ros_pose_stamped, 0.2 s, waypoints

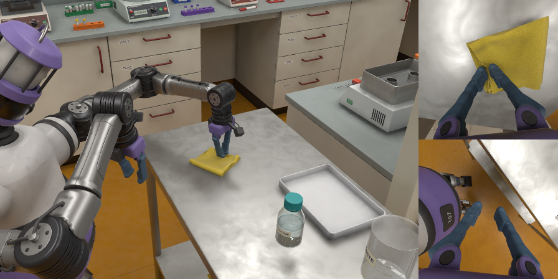R 331 96 195, 3 22 -98, 98 -19 -1, 26. L 420 503 19, 3 -1 -100, -27 -96 0, 5. Camera 801 -643 842, -29 79 -54, 94 35 0
right_pose: {position: {x: 0.3314, y: 0.0964, z: 0.1950}, orientation: {x: -0.767, y: -0.632, z: -0.081, w: 0.074}}
right_gripper: {position: 0.0264}
left_pose: {position: {x: 0.4202, y: 0.5029, z: 0.0192}, orientation: {x: 0.991, y: -0.135, z: 0.018, w: 0.002}}
left_gripper: {position: 0.0053}

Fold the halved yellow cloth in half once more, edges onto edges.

right_pose: {position: {x: 0.3312, y: 0.0964, z: 0.1948}, orientation: {x: -0.767, y: -0.632, z: -0.081, w: 0.074}}
left_pose: {position: {x: 0.4188, y: 0.4981, z: 0.0192}, orientation: {x: 0.990, y: -0.138, z: 0.017, w: 0.000}}
left_gripper: {position: 0.0003}
